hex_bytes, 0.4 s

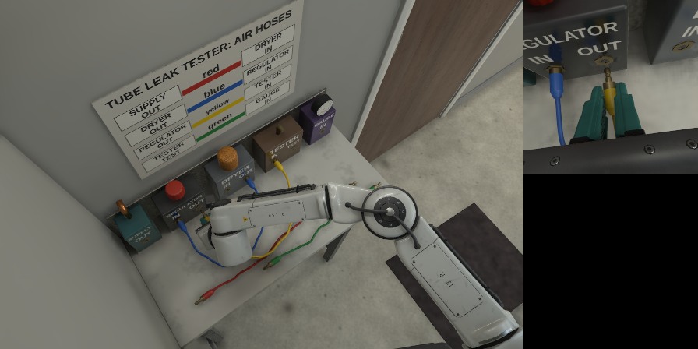R -152 982 350, -37 77 53, 82 0 57, 15. Camera 1041, -1 90 45, 100 1 0

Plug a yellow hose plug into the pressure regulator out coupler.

82D7F38038008007FFFEC
